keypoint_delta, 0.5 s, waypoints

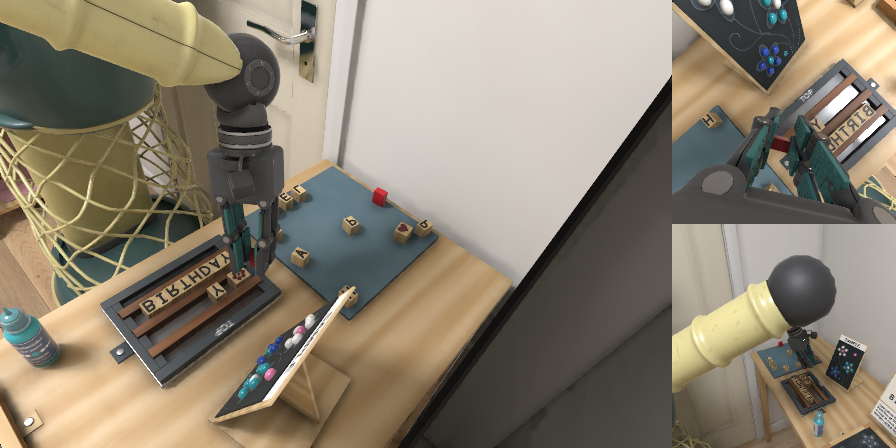R -70 437 359, 6 93 -35, -97 14 18, 22. Camera 536, 7 71 70, 99 -10 0

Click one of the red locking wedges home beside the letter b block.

R387504454456497482485498505
